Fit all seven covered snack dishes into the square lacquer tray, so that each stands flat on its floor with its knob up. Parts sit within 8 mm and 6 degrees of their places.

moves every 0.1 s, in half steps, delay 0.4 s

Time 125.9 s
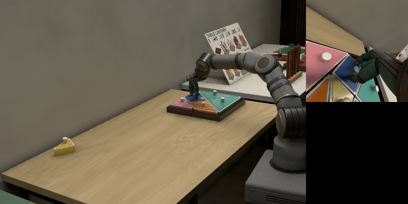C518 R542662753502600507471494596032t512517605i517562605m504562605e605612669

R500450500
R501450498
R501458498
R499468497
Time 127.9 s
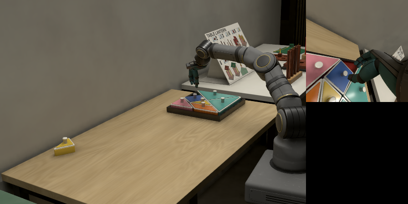C518 R542648753502600507471494596032t512517605i517562605m504562605e603610667

R500502500e504470505
Re504468505
Re504464505
Re503464506
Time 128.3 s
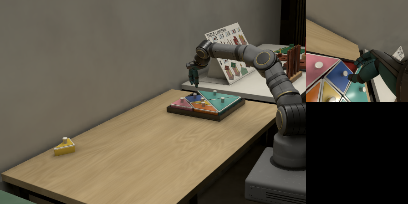C518 R542648753502600507471494596032t512517605i517562605m504562605e604606667

Re503462506
Re503462506
Re501462507
Re501464507
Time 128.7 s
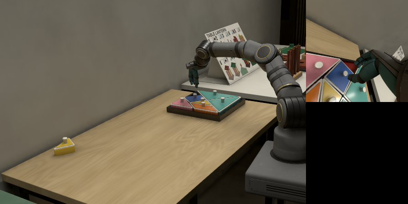C518 R542649753502600507471494596032t512517605i517562605m504562605e604600668

Re499464506
Re499466506
Re496466507
Re496468507
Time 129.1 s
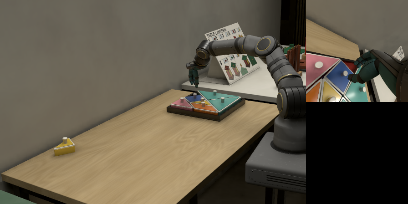C518 R542649753502600507471494596032t512517605i517562605m504562605e605593669

Re496468507
Re496468507
Re495468506
Re495470506
